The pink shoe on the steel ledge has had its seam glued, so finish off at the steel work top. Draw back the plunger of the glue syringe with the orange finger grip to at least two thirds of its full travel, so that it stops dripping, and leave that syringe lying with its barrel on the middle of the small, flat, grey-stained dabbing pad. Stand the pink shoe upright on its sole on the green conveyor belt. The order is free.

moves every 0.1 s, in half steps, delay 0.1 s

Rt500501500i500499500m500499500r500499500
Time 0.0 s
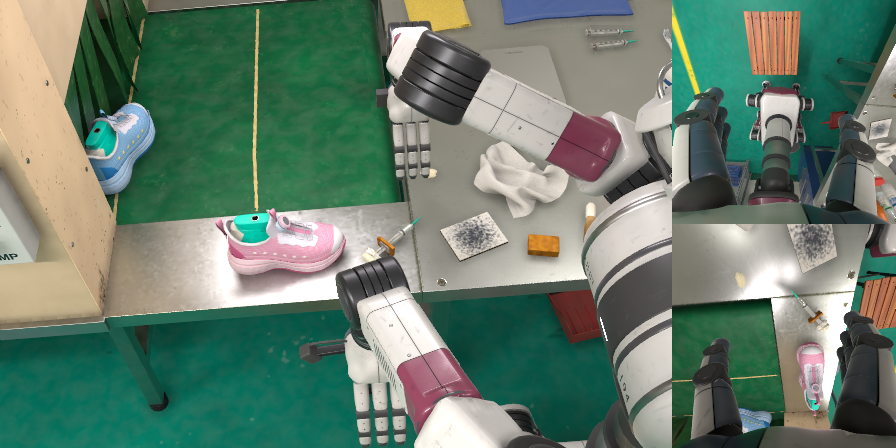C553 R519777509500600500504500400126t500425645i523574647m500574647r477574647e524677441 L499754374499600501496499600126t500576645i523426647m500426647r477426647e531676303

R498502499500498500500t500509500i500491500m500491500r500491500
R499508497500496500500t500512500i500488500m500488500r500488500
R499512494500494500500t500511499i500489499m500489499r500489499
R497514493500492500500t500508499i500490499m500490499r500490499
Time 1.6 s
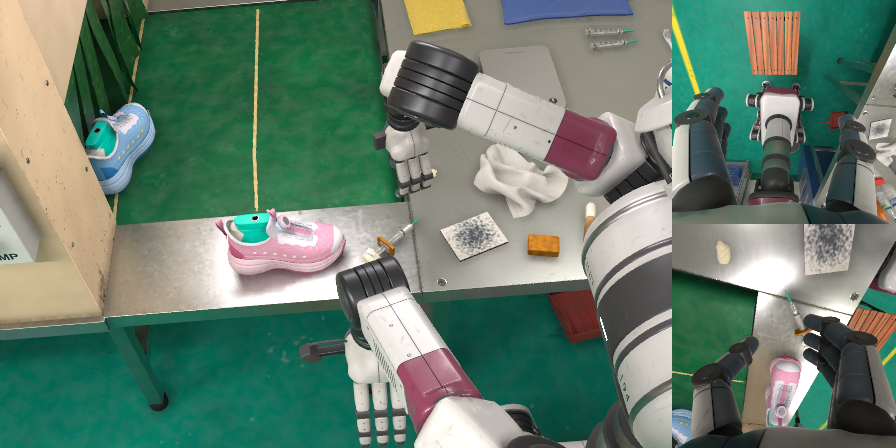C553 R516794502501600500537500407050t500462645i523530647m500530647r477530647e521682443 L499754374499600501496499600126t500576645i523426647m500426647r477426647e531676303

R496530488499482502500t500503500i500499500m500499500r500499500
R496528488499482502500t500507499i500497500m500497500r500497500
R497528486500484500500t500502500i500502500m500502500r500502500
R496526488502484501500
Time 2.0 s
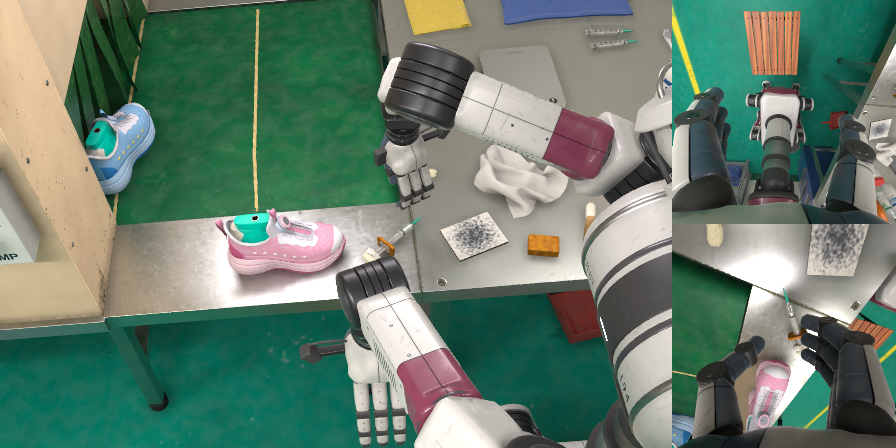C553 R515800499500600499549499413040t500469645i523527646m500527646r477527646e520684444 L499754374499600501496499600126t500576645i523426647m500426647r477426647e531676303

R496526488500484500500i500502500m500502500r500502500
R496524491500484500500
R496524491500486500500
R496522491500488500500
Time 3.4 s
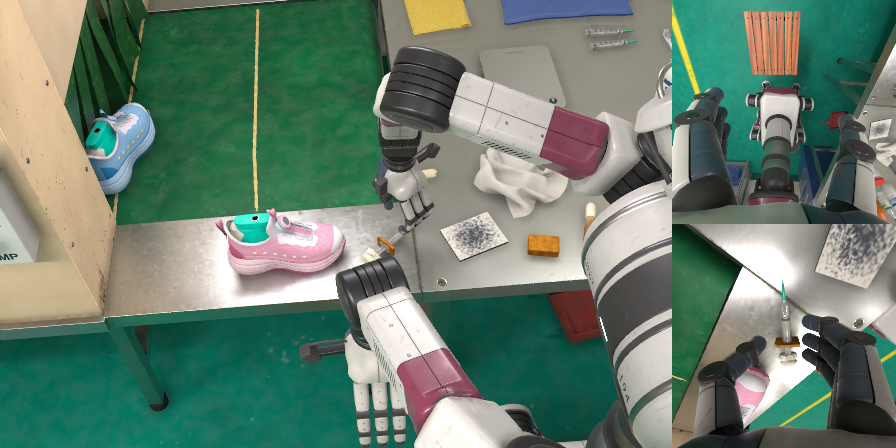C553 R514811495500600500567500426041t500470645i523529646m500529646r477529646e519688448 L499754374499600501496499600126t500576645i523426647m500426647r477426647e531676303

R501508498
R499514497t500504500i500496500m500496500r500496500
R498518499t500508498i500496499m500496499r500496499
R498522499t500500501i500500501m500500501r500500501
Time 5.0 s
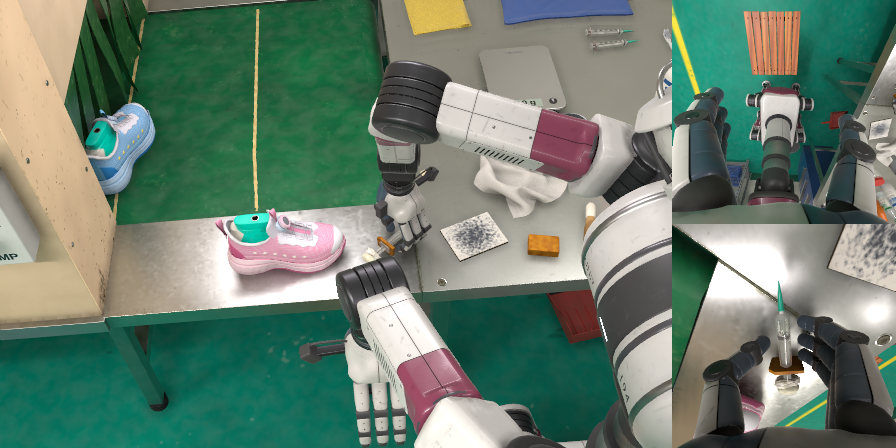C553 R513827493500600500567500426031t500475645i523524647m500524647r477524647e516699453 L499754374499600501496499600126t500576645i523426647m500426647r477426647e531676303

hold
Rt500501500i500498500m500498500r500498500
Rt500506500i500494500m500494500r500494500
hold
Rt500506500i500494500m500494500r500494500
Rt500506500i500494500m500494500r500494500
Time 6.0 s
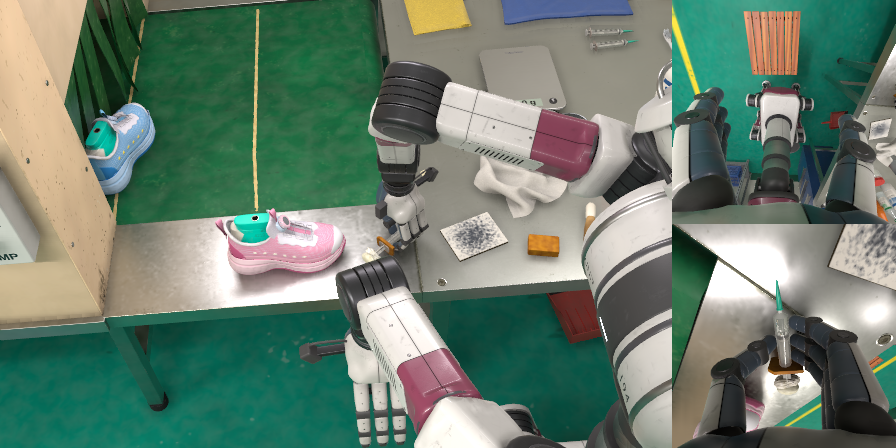C553 R513827493500600500567500426013t500483646i523514647m500514647r477514647e516699453 L499754374499600501496499600126t500576645i523426647m500426647r477426647e531676303

Rt500517492i500492496m500492496r500492496
Rt500526486i500489494m500489494r500489494
Rt500527485i500488494m500487494r500487494
Rt500526487
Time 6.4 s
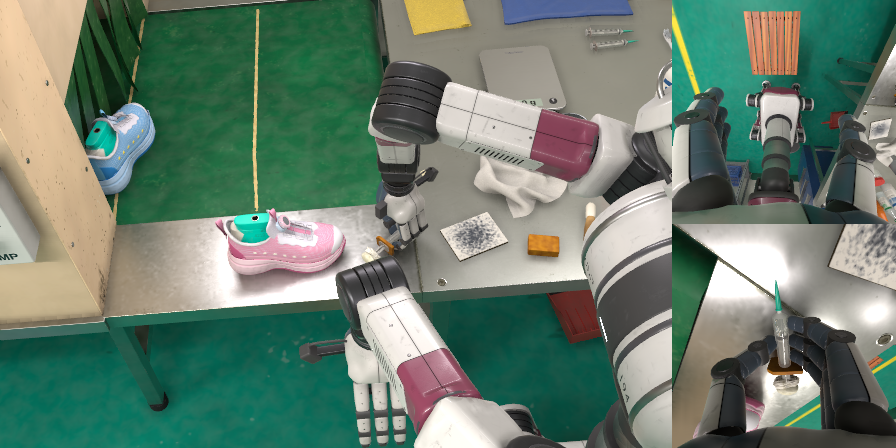C553 R513827493500600500567500426010t500484645i523512646m500512646r477512646e516699453 L499754374499600501496499600126t500576645i523426647m500426647r477426647e531676303

Ri500487495
hold
Lt500499500i500501500m500501500r500501500
R500494500 L502502504503500499500t500491500i500509500m500509500r500509500
R500486500500498500500 L504504509507500500500t500488500i500512500m500512500r500512500
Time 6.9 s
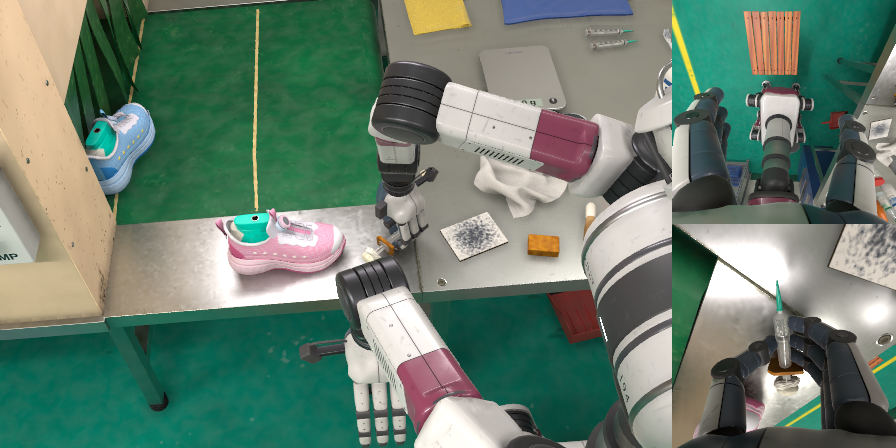C553 R513827493500600500567500426010t500485644i523512646m500512646r477512646e516699453 L499754374499600501496499600126t500575645i523426647m500426647r477426647e531676303

R500480500 L506506513512500500500t500489500i500511500m500511500r500511500
R501476498500498500500 L508508517513500501500t500491500i500511500m500511500r500511500
R501472498500496500500 L509510520516500501500t500493500i500511500m500511500r500511500
R501468498 L509512523519500500500t500494500i500511500m500511500r500511500
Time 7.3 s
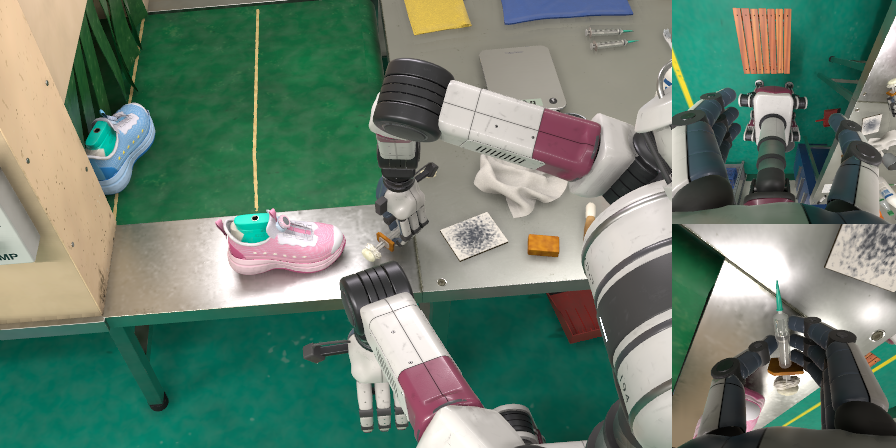C553 R513823493500600500568500427010t500485644i523512646m500512646r477512646e516696452 L500755377499600508496492600105t500563645i523440647m500440647r477440647e530677301

R501468498500496500500 L511514524521500501500t500494500i500511500m500511500r500511500
R499466497 L512512526521500501500t500493499i500511500m500511500r500511500
R499466497500494500500 L514514530523500501500t500492499i500511500m500511500r500511500
R499466497500490500500 L515516533525500502500t500491500i500511500m500511500r500511500
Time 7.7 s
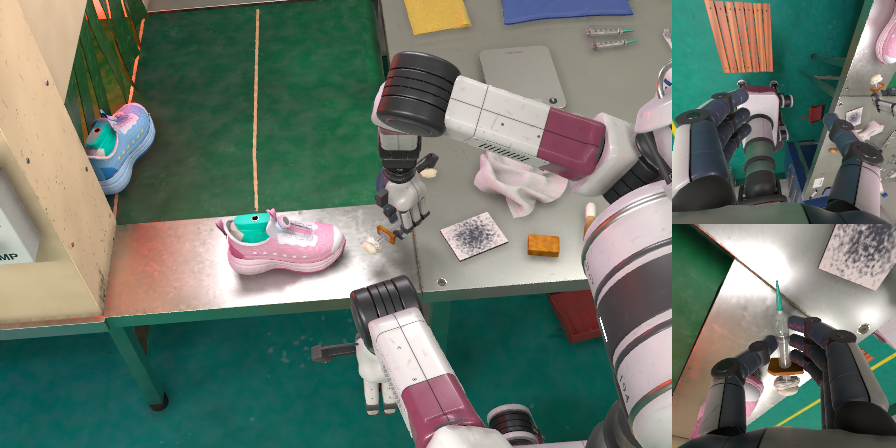C553 R513816493500600500570500429010t500485644i523512646m500512646r477512646e518691449 L502758382498598522496478597084t500556646i523454647m500454647r477454647e529680297

R502468494500488500500e511474490 L515516533526500500500t500490500i500505500m500505500r500505500
R502468494500484500500e513472491 L516516534528500501500t500490500i500505500m500505500r500505500
R502468494500482500500e512474489 L515518536528500501500t500490500
R503466492498482499500e511474486 L517520537529500502500t500491500
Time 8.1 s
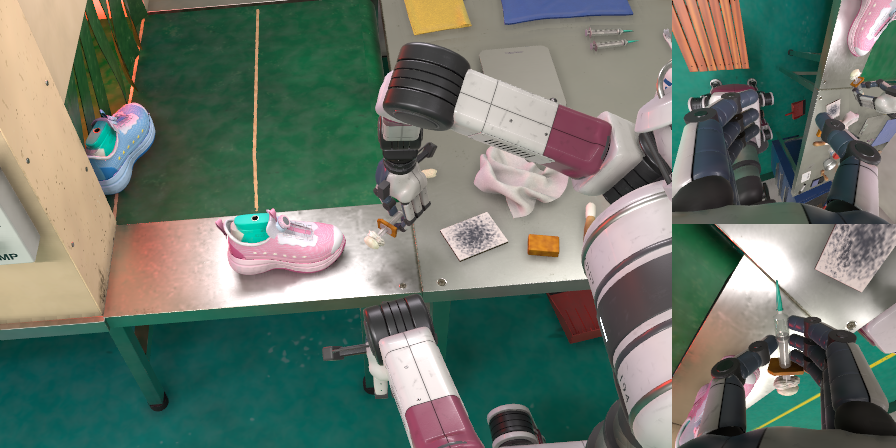C553 R513809492500600500576500436010t500485644i523512646m500512646r477512646e520685446 L505761390498592540497460592065t500546645i523463647m500463647r477463647e528685293

R504466490500482500500e514472485 L516520538531500500500t500496499i500504499m500504499r500504499
R506468490500482500500e515470484 L519520538531500500500t500486497i500509498m500509498r500509498
R506468487500480500500e515472484 L519520538532500501500t500497500i500502500m500502500r500502500
R504466486499480497500e516472482 L518520540532500501500i500497501m500497501r500497501
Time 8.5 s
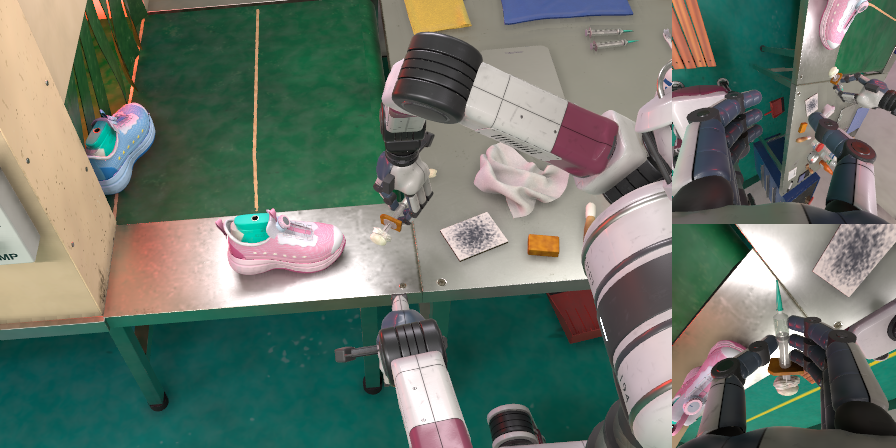C553 R514801490500600500584500446010t500485644i523512646m500512646r477512646e523679443 L509765399497581558497441581051t500537645i523468646m500468646r477468646e526691291

R507468485499480497500e516474479 L518522540532500501500t500503501
R507468485500480500500 L517522541532498501500i500497500m500497500r500497500e491508522
R508472484500482500500 L519520541531500500500e484536514
R508474484500484500500 L523520538528502501500e478594491
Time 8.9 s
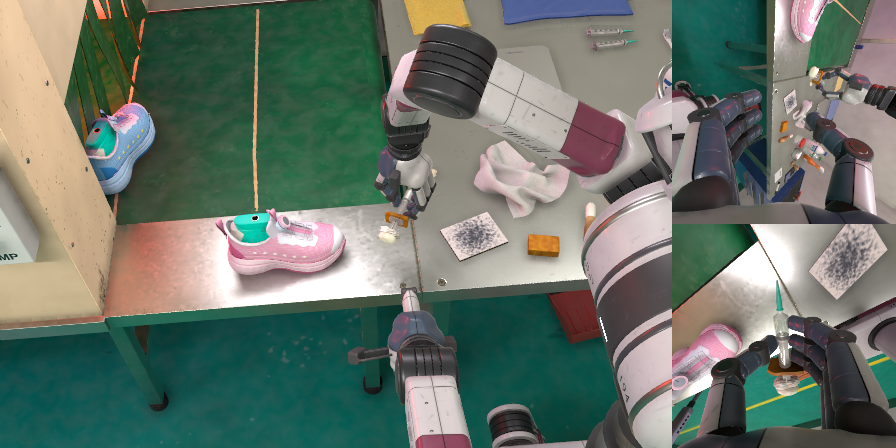C553 R516794487500600500592500460010t500485644i523512646m500512646r477512646e527673439 L512769408495565576497424565052t500536645i523466647m500466647r477466647e523695293

R507476481500484500500 L517518537528502501500e479644466
R507476481500482500500 L511518535529500502500e490664468
R510478480498480499500 L513520536529498502500e503662481
R510478480498482499500 L514520537529498502500
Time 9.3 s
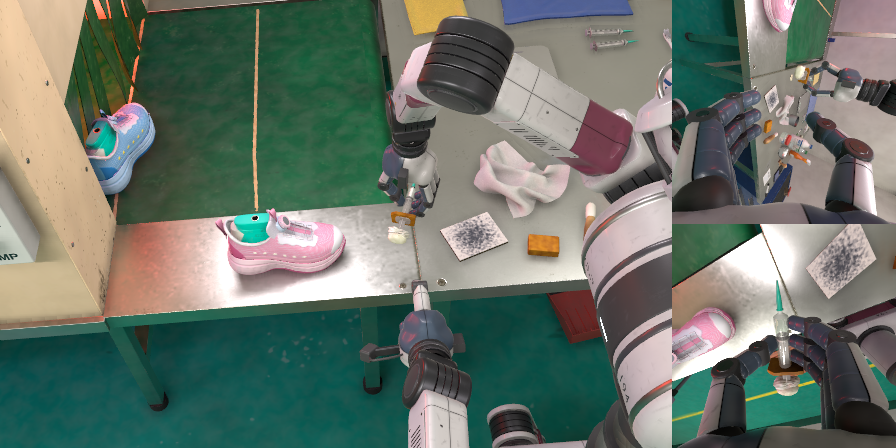C553 R517790483500600500595500470010t500485644i523512646m500512646r477512646e531668435 L516772415497551586499414551053t500536645i523466647m500466647r477466647e520720290

R510482480500484500500 L513520536528498501500
R509484478500484500500 L512520534528498501500
R511484479500484500500 L513520532528500501500
R510486480500484500500 L513518532525500502500
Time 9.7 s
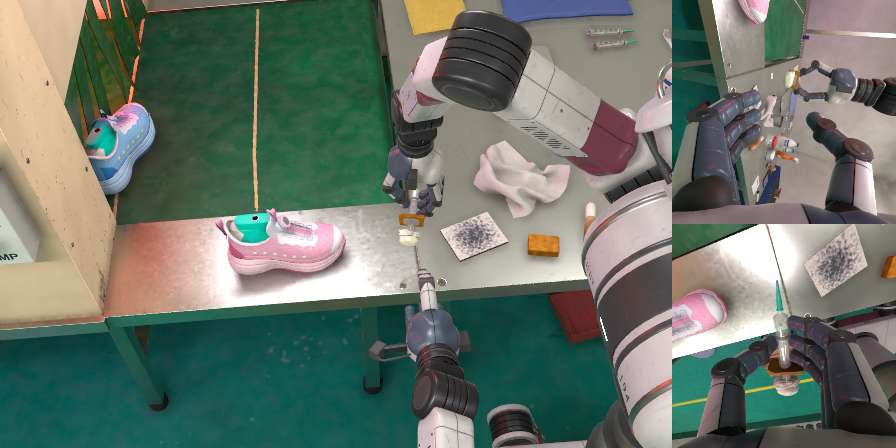C553 R519785478500600500599500485010t500485644i523512646m500512646r477512646e535663432 L519776424496530595499405530053t500536645i523465647m500465647r477465647e523748290

R510490480498486499500 L514516530523498501500
R507492481498488499500 L512514529522498499500
R507492481498488499500 L510514525519500500500
R508494484500488500500 L509512523518500502500
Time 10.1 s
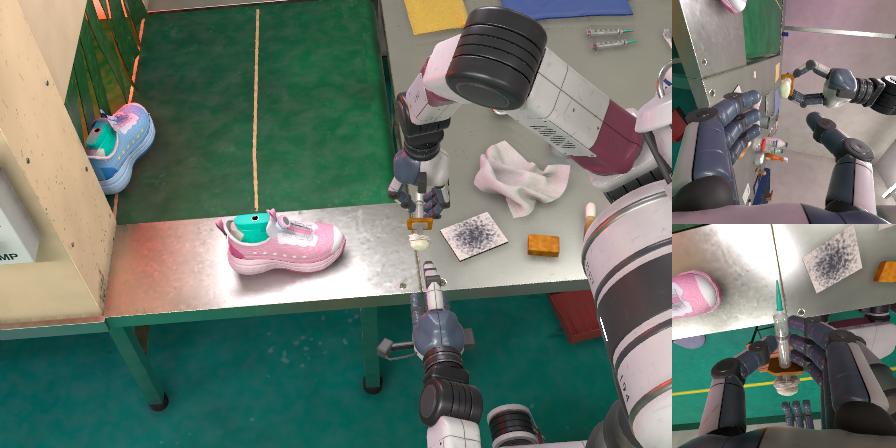C553 R522782474500600500600500495010t500485644i523512646m500512646r477512646e538660429 L522779431495513599500401513053t500536645i523465647m500465647r477465647e530766294

R506496487500490500500 L509512520516498501500
R505496489500492500500 L507510519513498501500
R505498492500494500500 L505506515509500501500
R503500495 L503504507504500500500
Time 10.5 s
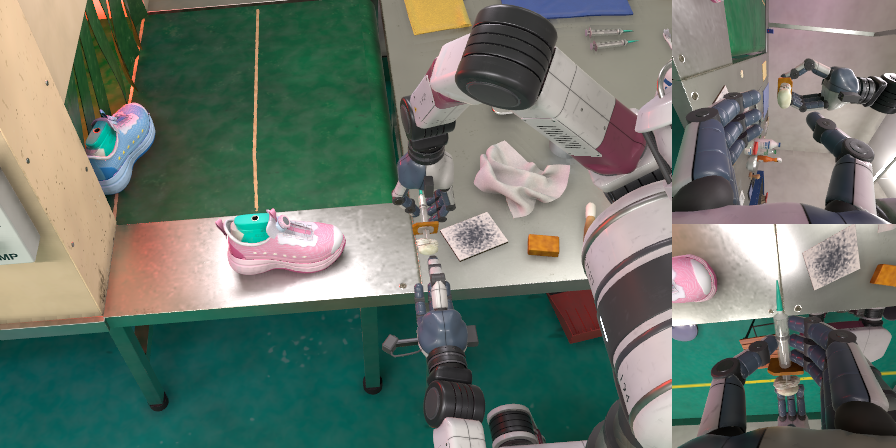C553 R523781471500600500600500503010t500485644i523512646m500512646r477512646e540658427 L524781435495501600501400501053t500536645i523465647m500465647r477465647e536776298

hold
hold
L501500506t500497500i500502500m500502500r500502500
L501500513t500495500i500505500m500505500r500505500
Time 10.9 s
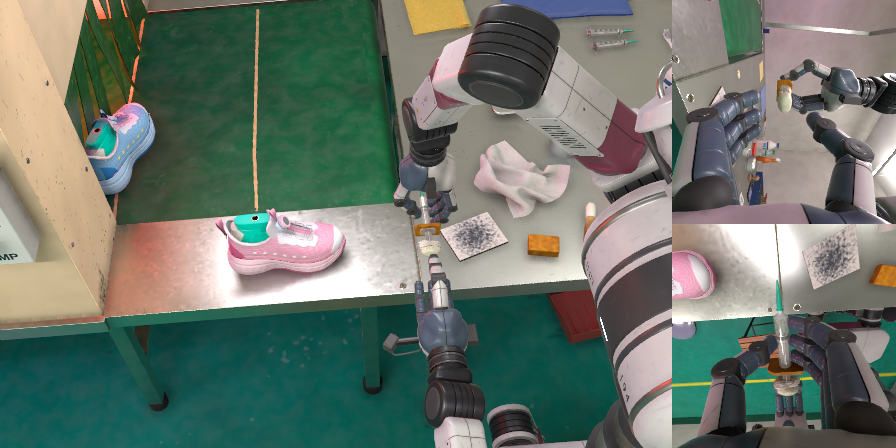C553 R523781470500600500600500504010t500485644i523512646m500512646r477512646e541658427 L524782436495499600501400499053t500536645i523465647m500465647r477465647e537777299

L500500519
L498500522t500496500i500502500m500502500r500502500
L498500525t500487497i500506499m500506499r500506499
L499500528t500495499i500503500m500503500r500503500
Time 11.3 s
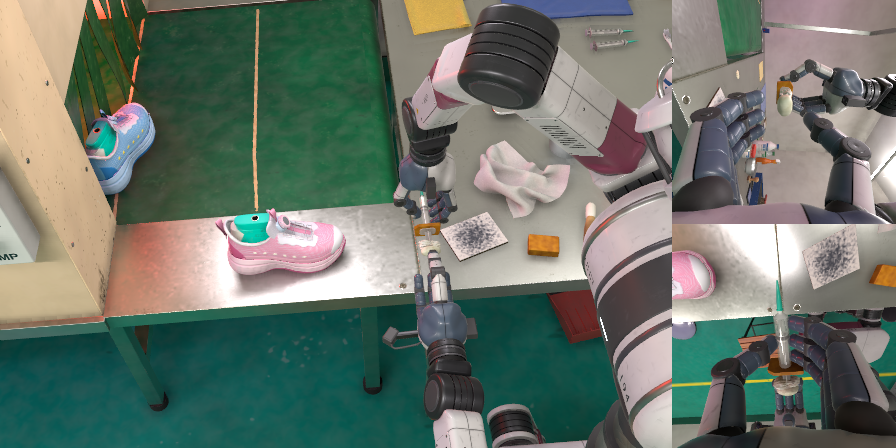C553 R523781470500600500600500504010t500485644i523512646m500512646r477512646e541658427 L524782440495499600501400499045t500532645i523469647m500469647r477469647e536778303

L499500528t500502500i500501500m500501500r500501500
L499500528
L500500526
L498500525
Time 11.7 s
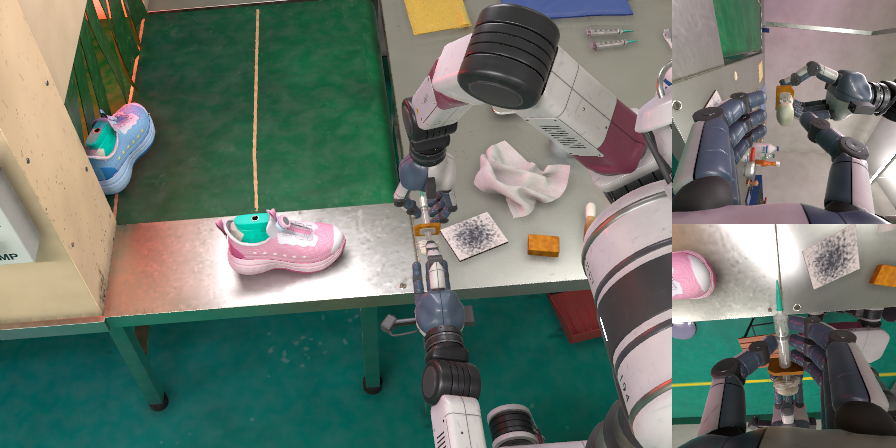C553 R523781470500600500600500504010t500485644i523512646m500512646r477512646e541658427 L524782446495499600501400499039t500529644i523472646m500472646r477472646e536778309

L499500521
L498500515
hold
Rt500524488
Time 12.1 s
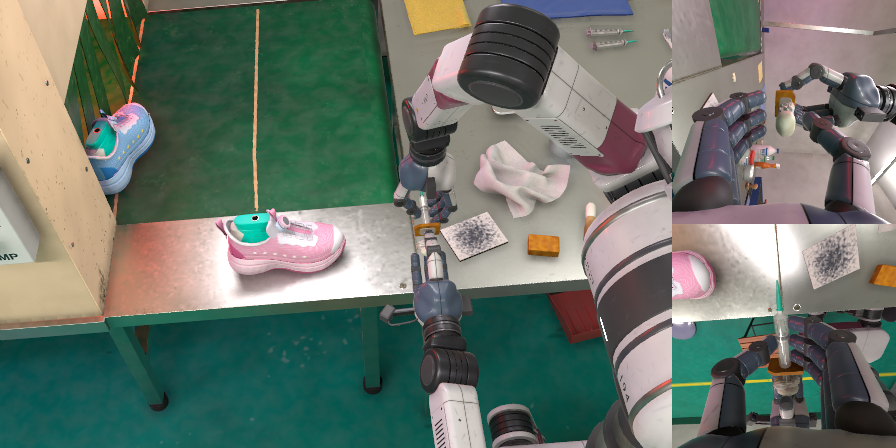C553 R523781470500600500600500504010t500485644i523512646m500512646r477512646e541658427 L524782450495499600501400499041t500531645i523472646m500472646r477472646e535778313

L500500500
hold
Lt500497500i500504500m500504500r500504500
Lt500496500
Lt500496500i500505500m500505500r500505500
Lt500496500i500504500m500504500r500505500
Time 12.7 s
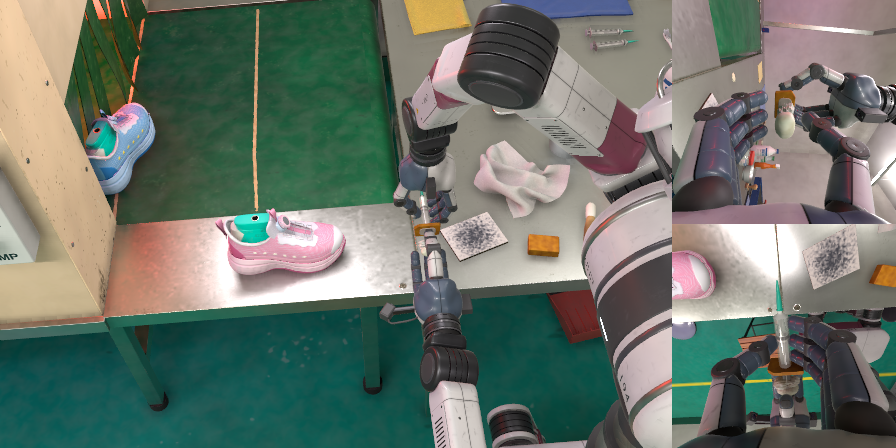C553 R523781470500600500600500504010t500485644i523512646m500512646r477512646e541658427 L524782450495499600501400499037t500529645i523474646m500474646r477474646e535778313

Lt500496500i500504500m500504500r500504500
Lt500496500i500504500m500504500r500504500
Lt500496500i500504500m500504500r500504500
Lt500496500i500504500m500504500r500504500
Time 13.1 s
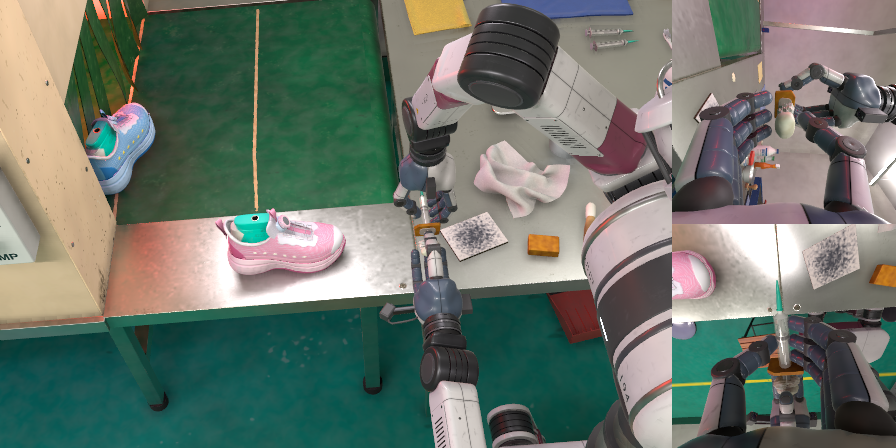C553 R523781470500600500600500504010t500485644i523512646m500512646r477512646e541658427 L524782450495499600501400499029t500525645i523478646m500478646r477478646e535778313

Lt500496500i500504500m500504500r500504500
Lt500496500i500504500m500504500r500504500
Lt500496500i500504500m500504500r500504500
Lt500496500i500504500m500504500r500504500
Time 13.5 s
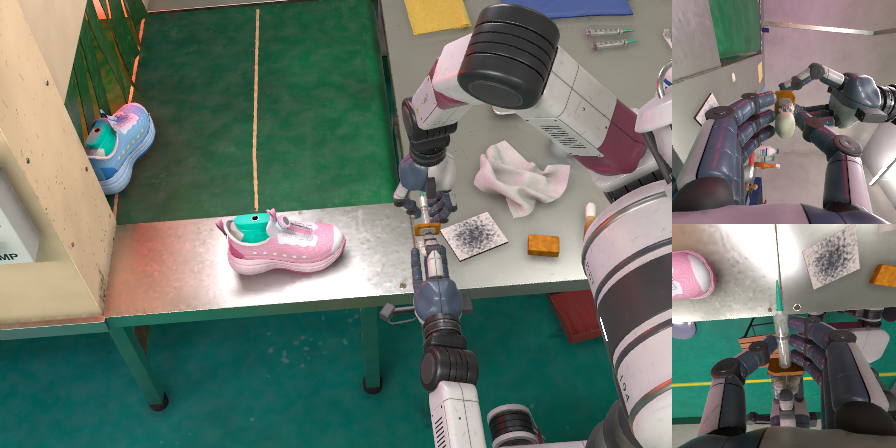C553 R523781470500600500600500504010t500485644i523512646m500512646r477512646e541658427 L524782450495499600501400499019t500520644i523483646m500483646r477483646e535778313

Lt500496500i500504500m500505500r500504500
Lt500499500i500504500m500499500r500504500
Lt500501500i500504500m500499500r500505500
Li500505500r500499500
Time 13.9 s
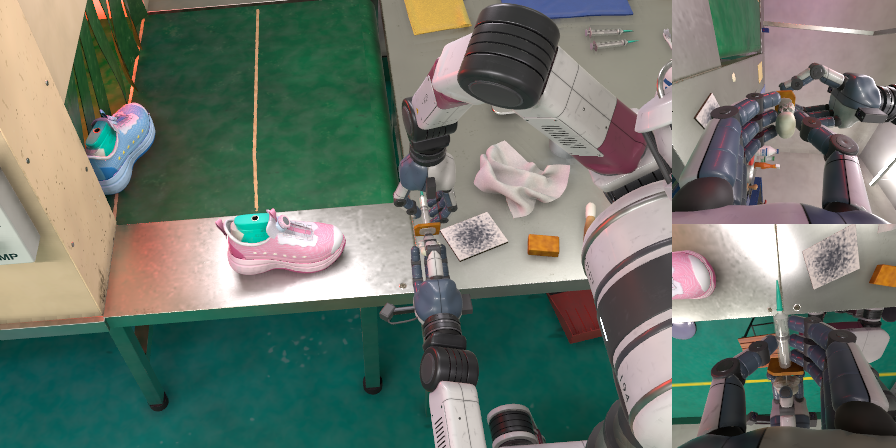C553 R523781470500600500600500504010t500485644i523512646m500512646r477512646e541658427 L524782450495499600501400500015t500518645i523488646m500485647r477487647e535778313

Li500505500r500499500
Li500505500
Lt500499500i500499500m500501500r500502500
Lt500492497i500502498m500505498r500506498
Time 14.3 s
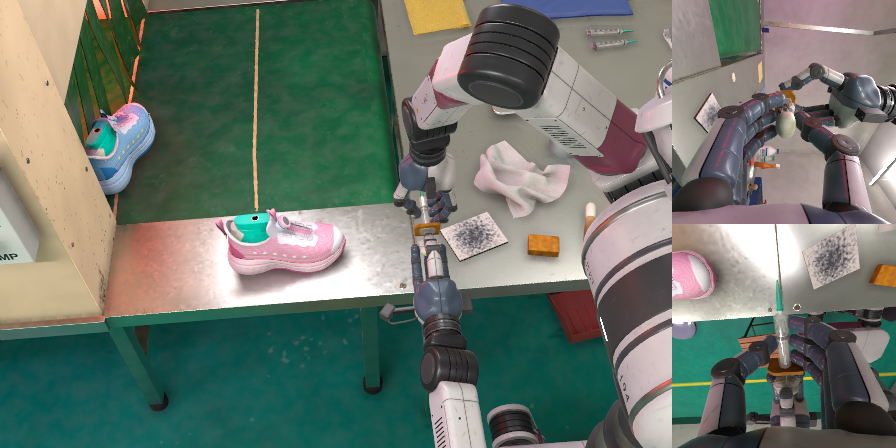C553 R523781470500600500600500504010t500485644i523512646m500512646r477512646e541658427 L524782450495499600501400499017t500519645i523493647m500484647r477487647e535778313

Lt500484494i500506497m500509497r500510497
hold
Lt500487495r500508497
Lt500486494m500510496r500510496
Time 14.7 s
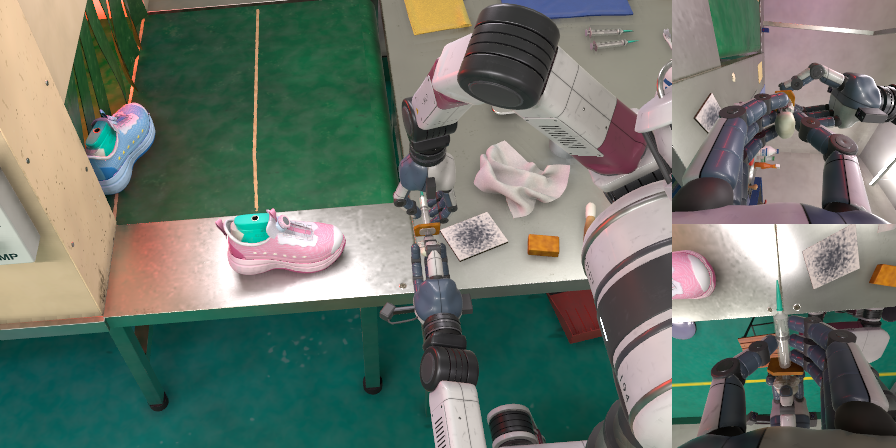C553 R523781470500600500600500504010t500485644i523512646m500512646r477512646e541658427 L524782450495499600501400499012t500515644i523496645m500486646r477489647e535778313

Lt500484493i500504498m500511496r500511495
Lt500482492i500505498m500512496r500512495
hold
Li500506498m500513495
L499500497
hold
L500500496
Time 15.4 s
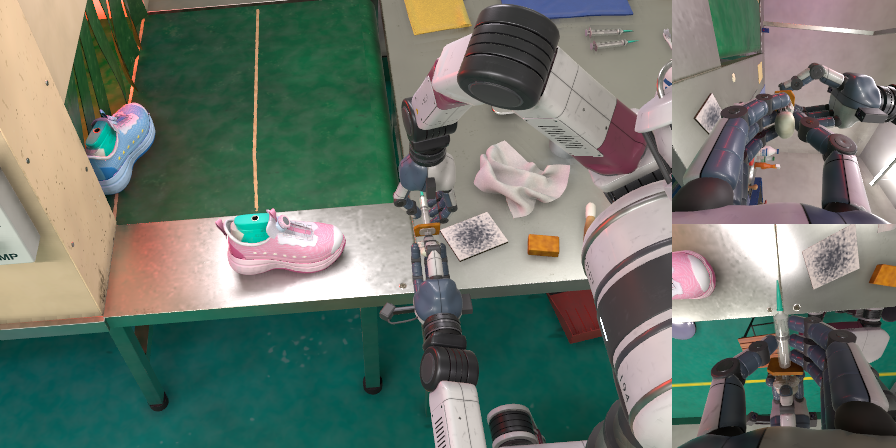C553 R523781470500600500600500504010t500485644i523512646m500512646r477512646e541658427 L524782450495499600501400499011t500515644i523497645m500486647r477489647e535778313

L500500493
L501500491
L502500489
L502500489
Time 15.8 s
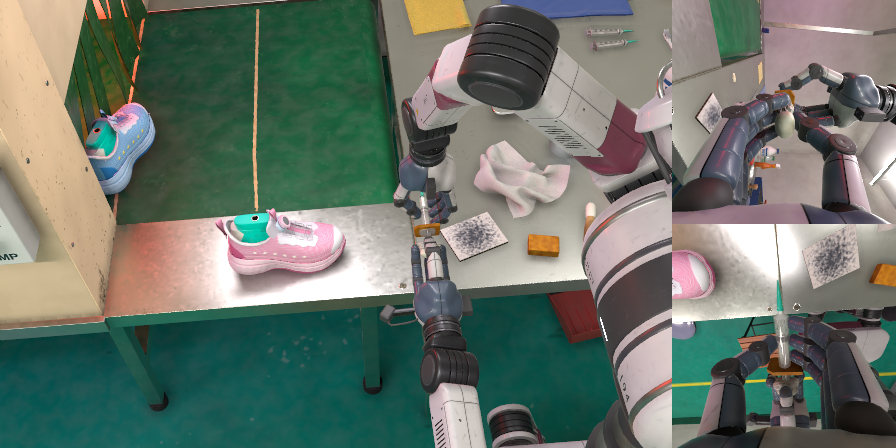C553 R523781470500600500600500504010t500485644i523512646m500512646r477512646e541658427 L524782449495500600501400500011t500515644i523497645m500486647r477489647e536778312

L499500490
L500500488
L500500488
L500500488
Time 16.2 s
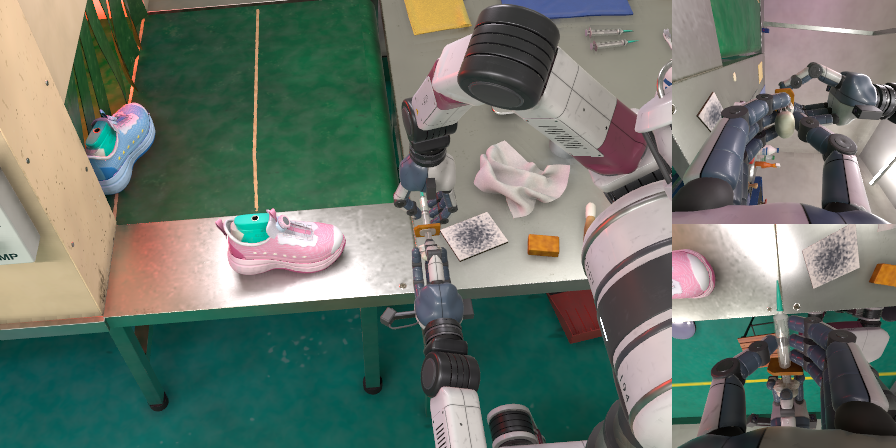C553 R523781470500600500600500504010t500485644i523512646m500512646r477512646e541658427 L524782448495499600501400500012t500515644i523497645m500486647r477489647e536778311

L501500487
L501500487
L501500487
L499500487
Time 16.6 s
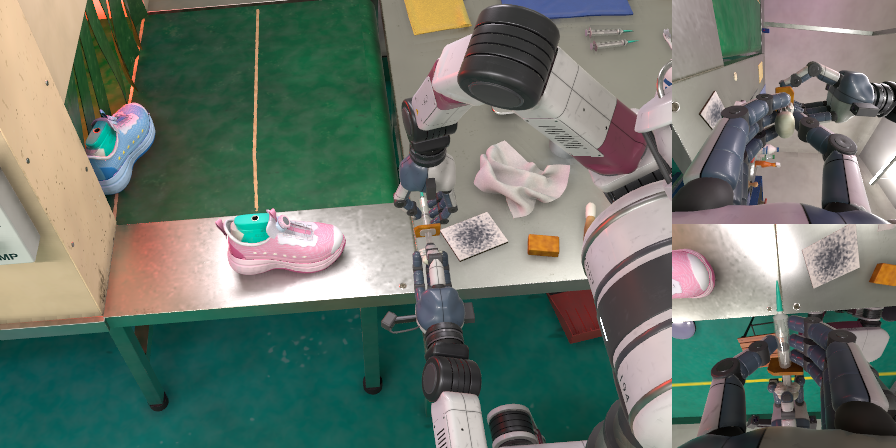C553 R523781470500600500600500504010t500485644i523512646m500512646r477512646e541658427 L524782446495500600501400500012t500515644i523497645m500486647r477489647e536778309

L499500487
L500500488
L502500489
L501500491
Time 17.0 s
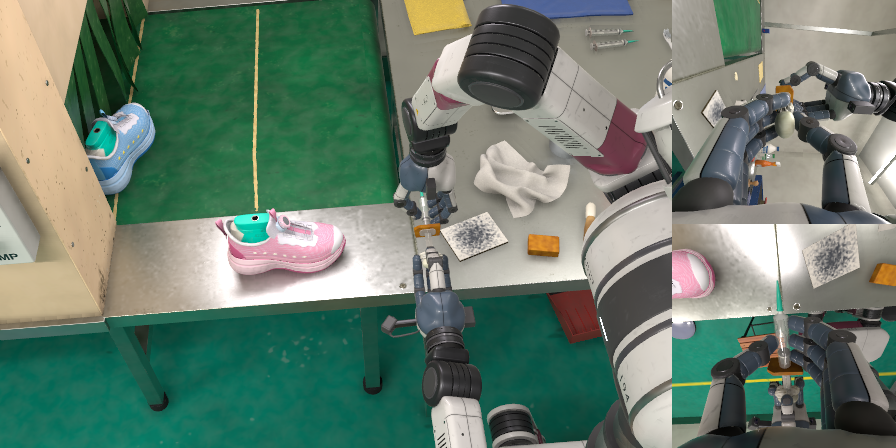C553 R523781470500600500600500504010t500485644i523512646m500512646r477512646e541658427 L524782444495500600501400500012t500515644i523497645m500486647r477489647e536778307

L499500490
hold
L500500493
hold
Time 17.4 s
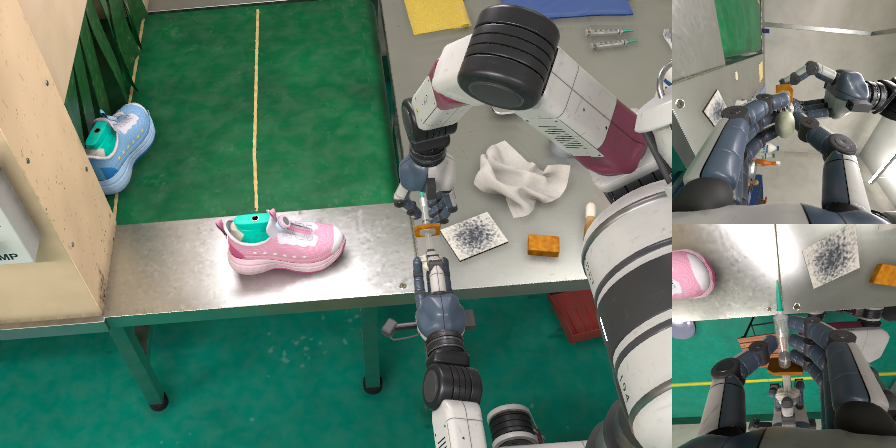C553 R523781470500600500600500504010t500485644i523512646m500512646r477512646e541658427 L524782443495499600501400500011t500515644i523497645m500486647r477489647e536778306

Rt500524489i500486494m500486494
hold
hold
Lt500491497i500502499m500507498r500506498
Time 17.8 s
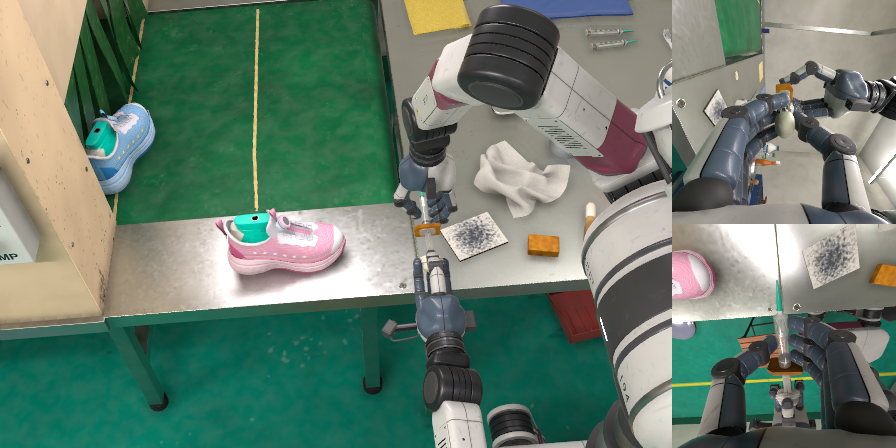C553 R523781470500600500600500504010t500484644i523512646m500512646r477512646e541658427 L524782442495499600501400500011t500515644i523497645m500486646r477489647e536778305

Lt500500501i500501500m500501500r500500501
Lt500501500i500498500m500498500r500498500
Lt500502500i500497500m500497500r500497500
Lt500503499i500496500m500496500r500496499
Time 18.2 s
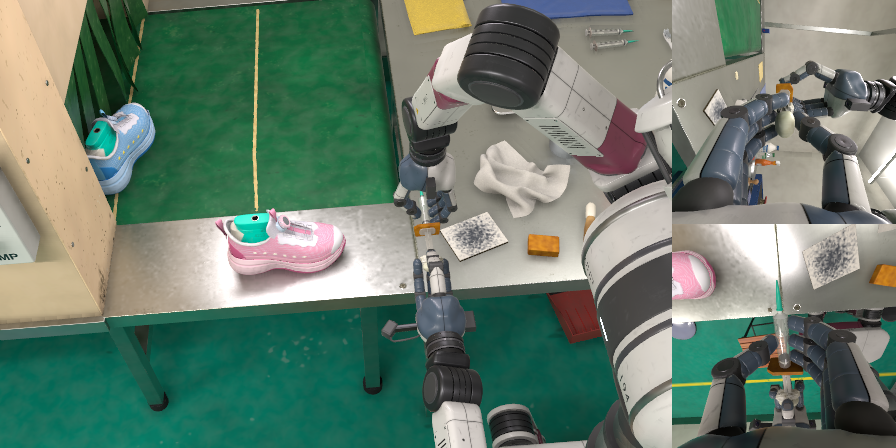C553 R523781470500600500600500504010t500484645i523512646m500512646r477512646e541658427 L524782442495499600501400499015t500517645i523497645m500485647r477488648e536778305

Lt500508499i500486500m500493499r500490499
Lt500517500i500478501m500485500r500482499
Li500478502m500486500r500483500
Li500483501
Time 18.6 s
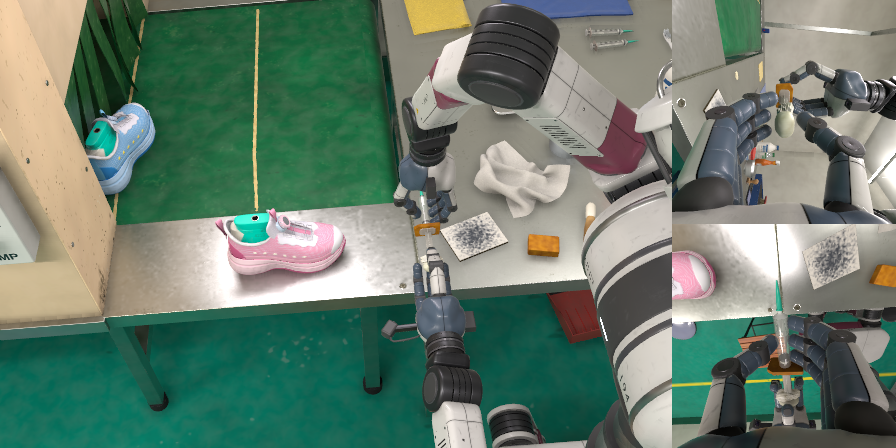C553 R523781470500600500600500504010t500484645i523512646m500512646r477512646e541658427 L524782442495499600501400499035t500527645i523480646m500474647r477475646e536778305

hold
Li500495500
hold
hold
hold
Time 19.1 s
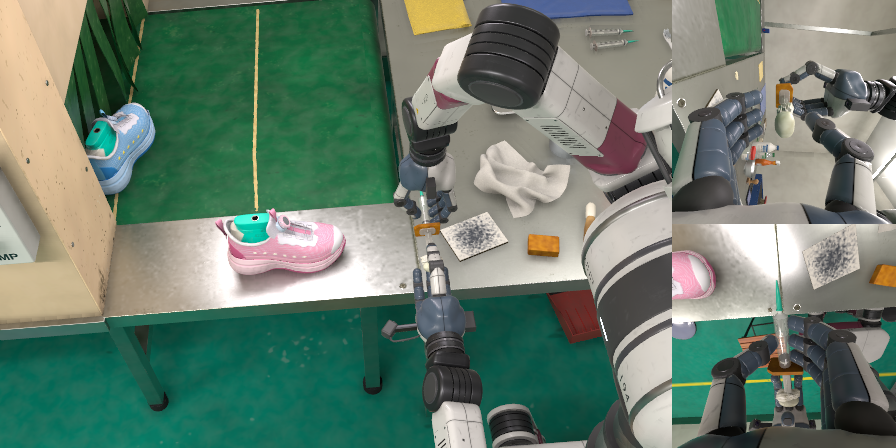C553 R523781470500600500600500504010t500484645i523512646m500512646r477512646e541658427 L524782442495499600501400499050t500534645i523468647m500467647r477467647e536778305

R501500513500502500500 L500500496
R506502525500504500500 L501500491
R507504533500504500500 L501500491
R509504534500506500500 L502500489
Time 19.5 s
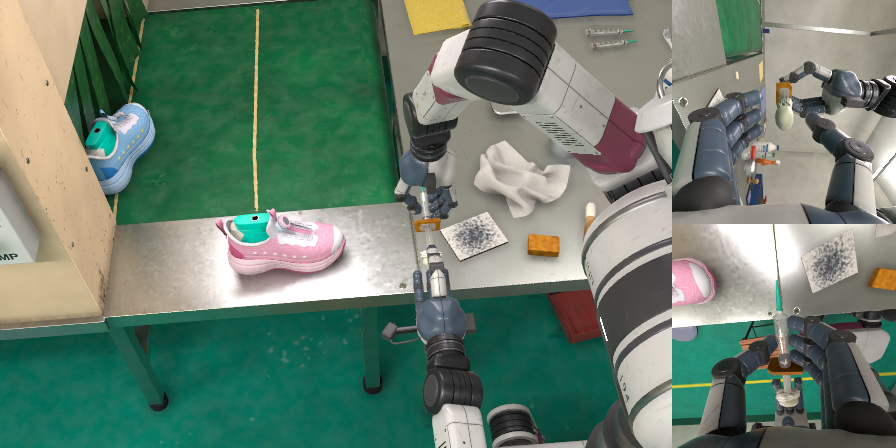C553 R524782474500600500600500502010t500484645i523512646m500512646r477512646e540658429 L524782441495500600501400500050t500535645i523467647m500467647r477467647e536778304

R511504528500510500500 L500500486
R513506520501514498500 L499500483
R514508516503518499500 L502500482
R516508515503522499500 L502500482
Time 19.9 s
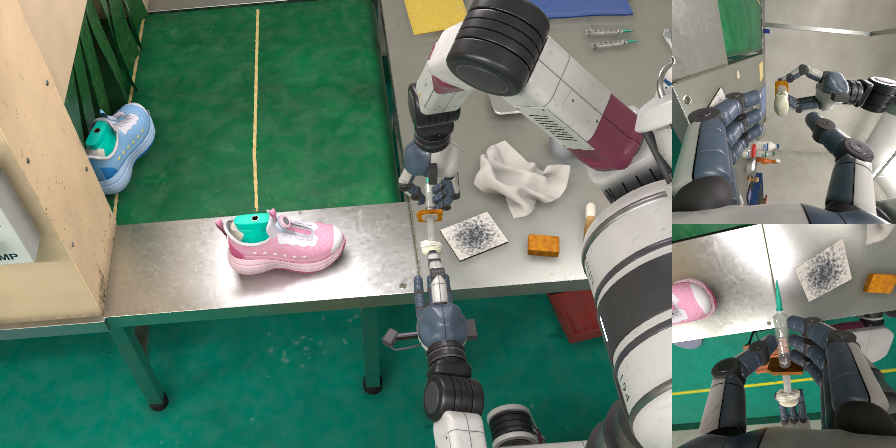C553 R526783479500600500600500494010t500484645i523512646m500512646r477512646e539659434 L524782438495499600501400500050t500535645i523467647m500467647r477467647e536777301

R518508516501524498500 L501500479
R519510515501524498500 L501500479
R520512513503526499500 L502500478
R522512514503526499500 L501500477
